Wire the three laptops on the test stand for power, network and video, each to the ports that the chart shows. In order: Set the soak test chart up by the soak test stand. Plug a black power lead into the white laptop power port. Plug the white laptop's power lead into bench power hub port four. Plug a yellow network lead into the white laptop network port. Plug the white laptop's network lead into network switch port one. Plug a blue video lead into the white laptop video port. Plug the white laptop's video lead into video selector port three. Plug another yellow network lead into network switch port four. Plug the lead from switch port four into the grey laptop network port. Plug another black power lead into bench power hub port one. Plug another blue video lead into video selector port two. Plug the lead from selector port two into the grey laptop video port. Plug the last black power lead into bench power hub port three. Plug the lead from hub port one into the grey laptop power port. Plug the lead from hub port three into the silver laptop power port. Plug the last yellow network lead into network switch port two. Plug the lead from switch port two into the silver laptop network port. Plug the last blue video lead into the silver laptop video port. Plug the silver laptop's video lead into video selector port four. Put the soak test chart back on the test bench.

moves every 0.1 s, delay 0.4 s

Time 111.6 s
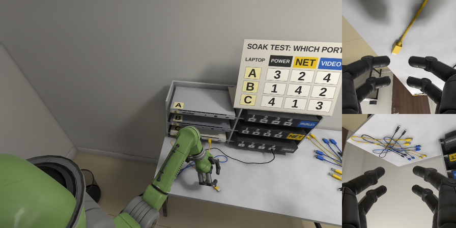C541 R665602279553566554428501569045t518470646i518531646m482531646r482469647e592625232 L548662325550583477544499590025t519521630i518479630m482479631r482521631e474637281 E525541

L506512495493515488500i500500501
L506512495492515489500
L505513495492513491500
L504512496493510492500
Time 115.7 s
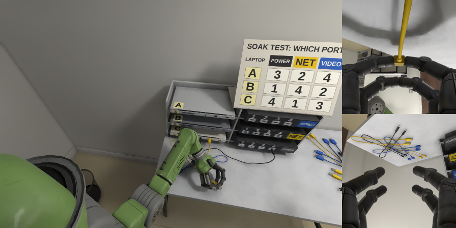C541 R665602279553566554428501569045t518470646i518531646m482531646r482469647e592625232 L553668320555561443572500569010t519513630i518487630m482494630r482506630e478636291 E525541

L518485511501470500500t500492495i500512493m500510493r500489493
L519485512500469500500t500491495i500514492m500512492r500487492
L519485513500470500500t500490494i500516490m500514490r500486490
L518484512501470500500t500489493i500518489m500516489r500484489
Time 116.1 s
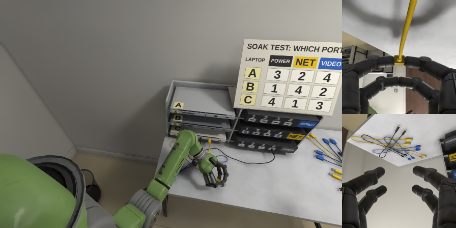C541 R665602279553566554428501569045t518470646i518531646m482531646r482469647e592625232 L559665323566562457555500584010t519513630i518487630m482494630r482506630e476638286 E525541

L518483512501469500500t500488492i500519487m500518487r500482487
L518484511500469500500
L518485512500470500500
L517486512501470500500i500519488
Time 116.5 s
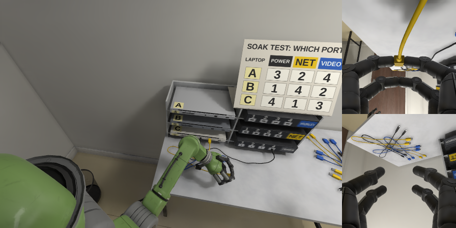C541 R665602279553566554428501569045t518470646i518531646m482531646r482469647e592625232 L566660329577562484520500598009t519512630i518487630m482494630r482506630e473641278 E525541

L516485512501469500500e517498499
L516484511500469500500e523495502
L516484511500470500500e529491504
L516484511500470500500e535486505
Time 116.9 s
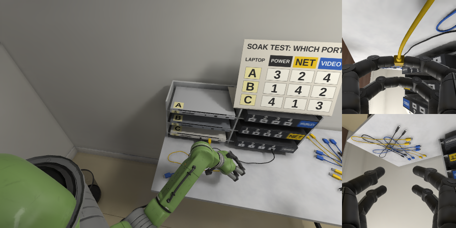C541 R665602279553566554428501569045t518470646i518531646m482531646r482469647e592625232 L575653337574563522471500596009t519512630i518487630m482494630r482506630e475641274 E525541

L516486511500469501500e540482505
L516485511500469501500e544478506
L515485511500470500500e546474507
L513489515501474500500e542473509
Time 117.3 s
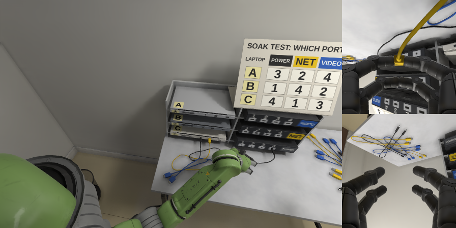C541 R665602279553566554428501570045t518470646i518531646m482531646r482469647e592624232 L582646343557564551433500574009t519512630i518487630m482494630r482506630e484638274 E525541

L512494521501479500500e537473511
L509504529501486500500e526479515
Re500500500 L506511534502493500500e517487516
L503513529502498500500
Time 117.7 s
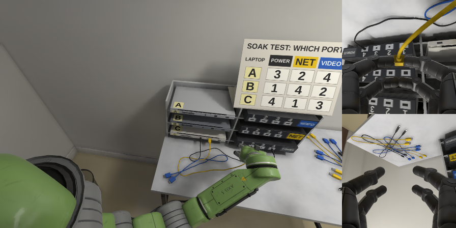C541 R665602279553566554428501570045t518470646i518531646m482531646r482469647e592624232 L588641349530564571408500538009t519512630i518487630m482494630r482506630e502629277 E525541

L502509521
L500505510501500499500
hold
L499500499t499490493i501517489m500516489r500484489
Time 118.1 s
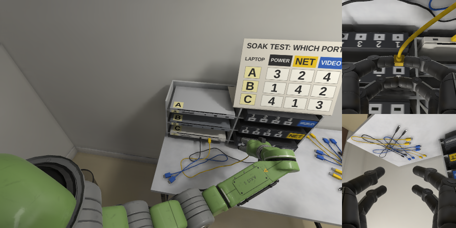C541 R665602279553566554428501570045t518470646i518531646m482531646r482469647e592624232 L591641359513563577402499518009t519512630i518487630m482494630r482506630e513620283 E525541

L499499500500501500500t499493497i501512494m500510494r500490494
Lt500495498i501509496m500508496r500492496
Li501509495
Lt500495497i501509495
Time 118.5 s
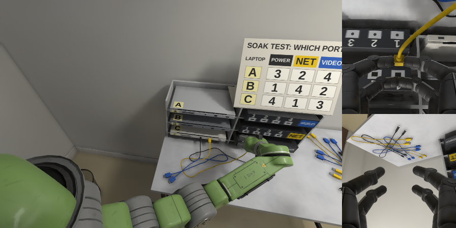C541 R665601279553566554428501569045t518470646i518531646m482531646r482469647e592624232 L592644366512561578401500516009t519512630i518487630m482494630r482506630e515619285 E525541

L498499499i501509495
hold
hold
hold
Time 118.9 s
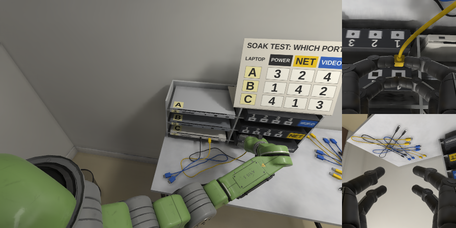C541 R665602279553566554428501569045t518470646i518531646m482531646r482469647e592624232 L593644367513561578401499517010t519513630i518487630m482494630r482506630e514619285 E525541

hold
L500498503500499499500
L501496507
L502494510500499499500
L501494511
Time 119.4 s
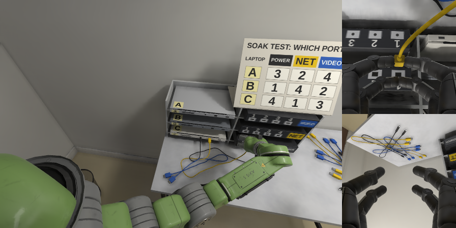C541 R665602279553566554428501569045t518470646i518531646m482531646r482469647e592624232 L592644367513561578401499517010t518513630i518487630m482494630r482506630e514619285 E525541

L500495509
L499496506
hold
hold
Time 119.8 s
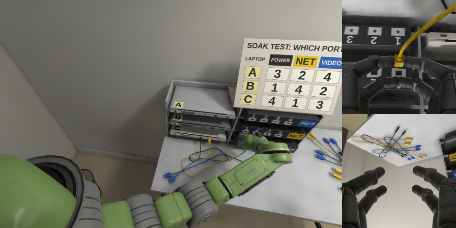C541 R665602279553566554428501569045t518470646i518531646m482531646r482469647e592624232 L593644369513561578401500516010t518513630i518487630m482494630r482506630e516617287 E525541

hold
hold
hold
hold
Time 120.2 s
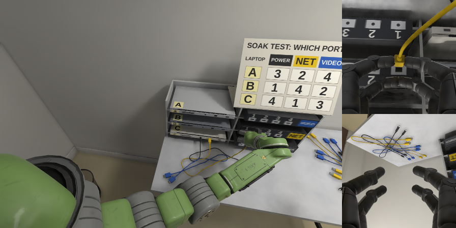C541 R665602279553566554428501569045t518470646i518531646m482531646r482469647e592624232 L594642372513561578401501516010t518513630i518487630m482494630r482506630e517615288 E525541

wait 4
L499496502
L499494503500499500500
L499495503
L498497503
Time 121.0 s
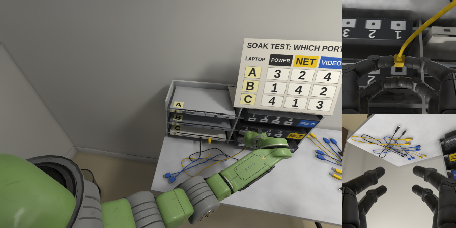C541 R665602279553566554428501569045t518470646i518531646m482531646r482469647e592624232 L594642372513561578401501516010t518513630i518487630m482494630r482506630e517616288 E525541

L499498503
L499499503
L499499504
L500499504
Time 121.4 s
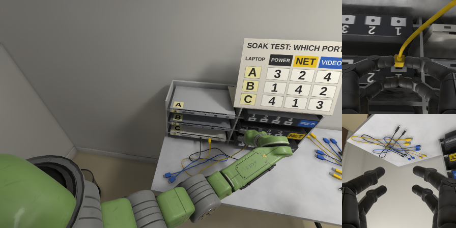C541 R665602279553566554428501569045t518470646i518531646m482531646r482469647e592624232 L594641373512561578401501515010t518513630i518487630m482494630r482506630e517614289 E525541

L500498503
L499497503t500493496i500510496m500510494r500490494
Lt500491495i500512494m500511492r500488492
Lt500490494i500514493m500513491r500487491
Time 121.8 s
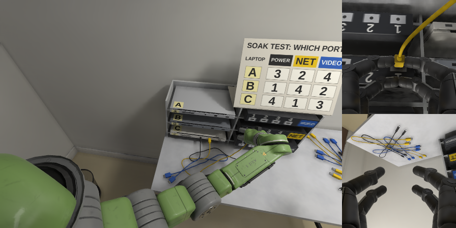C541 R665602279553566554428501569045t518470646i518531646m482531646r482469647e592624232 L594641375512561578401500515010t518513630i518487630m482494630r482506630e518613290 E525541

Lt500489493i500516491m500515489r500485489
Lt501488493i500518490m500517488r500483488
L498498502501500499500t501485490i500522486m500520484r500480484
L498497501507500498500t500483488i500525482m500524480r500476480
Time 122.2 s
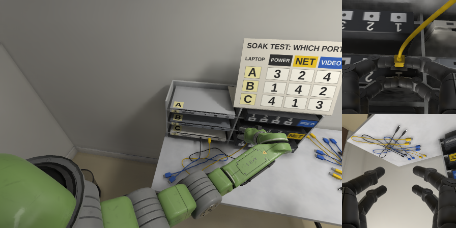C541 R665601279553566554428501569045t518470646i518531646m482531646r482469647e592624233 L594640376512561578401500515010t518513630i518487630m482494630r482506630e518613291 E525541

L498495500512500498500t499483488i500526482
L498496499509500499500
L499497499504500499500t501486491i500522486m500519486r500481486
L499497501503500499500
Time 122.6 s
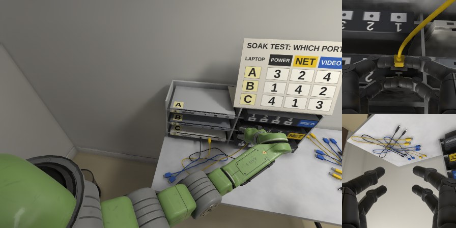C541 R665602279553566554428501569045t518470646i518531646m482531646r482469647e592624233 L594640376512561578401501515009t519513630i518487630m482494630r482506630e518613291 E525541

L499498502504500499500t501484489i499524483m500521483r500479483
L498499503508499499500t499482488i499526481m500523481r500477481
L498499504512499498500
L499497504515500497500
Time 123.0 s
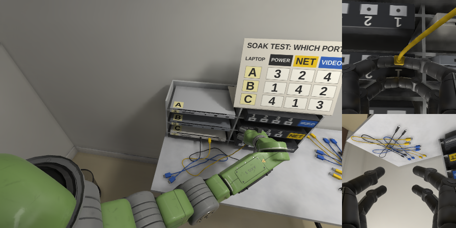C541 R665602279553566554428501569045t518470646i518531646m482531646r482469647e592624232 L594639376513552584401501515009t517512630i518487630m482495629r482505629e516617288 E525541

L499497504516500497500t501483488
L499497505515500498500
L499499504512500498500
L499500505507500498500
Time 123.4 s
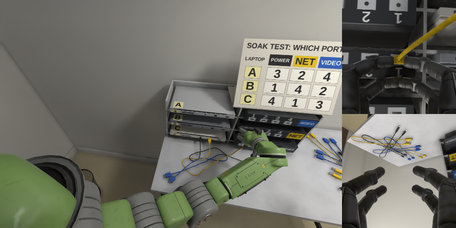C541 R665602279553566554428501569045t518470646i518531646m482531646r482469647e592624233 L594638377513542590401501514009t518512630i518487630m482495629r482505629e516619287 E525541

L500501506503500499500
L501500507
L501499507
L500498507
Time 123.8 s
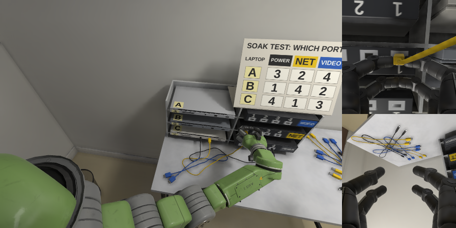C541 R665601279553566554428501569045t518470646i518531646m482531646r482469647e592624233 L594637377514525596401500515010t519512629i518487630m482495629r482505629e514623285 E525541

hold
L499498505497500499500
L499499502493500500500
L499499501494500500500
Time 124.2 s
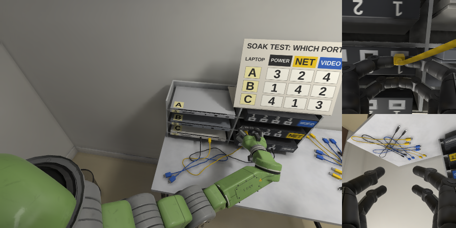C541 R665601279553566554428501569045t518470646i518531646m482531646r482469647e592624233 L595637378515521597401500515010t520513629i518487629m482495629r482505629e515623286 E525541

hold
hold
Lt499486491i500521487m500518486r500481486
Lt500495497i500508496m500507496r500493496
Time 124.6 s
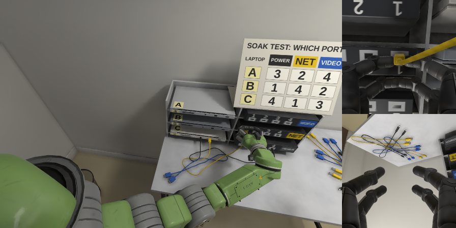C541 R665602279553566554428501569045t518470646i518531646m482531646r482469647e592624233 L594637378515525596401500515010t520513629i518487629m482495629r482505629e515622285 E525541

Lt500501500i500500501m500500501r500500501
Lt500502500i500499500m500499500r500501500
Lt500502500i500498500m500499499r500501499
Lt500502500i500497500m500499499r500502499
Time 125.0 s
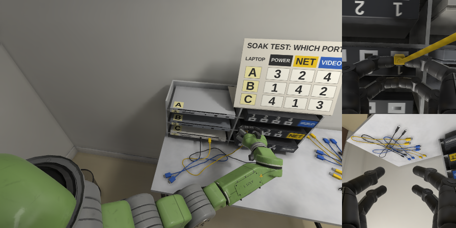C541 R665601279553566554428501569045t518470646i518531646m482531646r482469647e592624232 L594637377515529595401500515010t519513629i518487629m482495629r482505629e515622285 E525541

Lt500505500i500495500m500494500r500506500
Lm500490501r500510501
Lt499502501i500498501
Lt499499501m500494501
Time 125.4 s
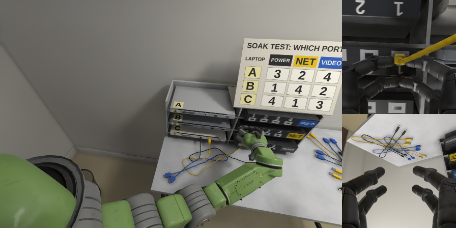C541 R665602279553566554428501569045t518470646i518531646m482531646r482469647e592624232 L594637377515528595401501515013t519516630i518486630m482493630r482507630e515622285 E525541

hold
Lt500498500r500501500
Lt500499500
hold
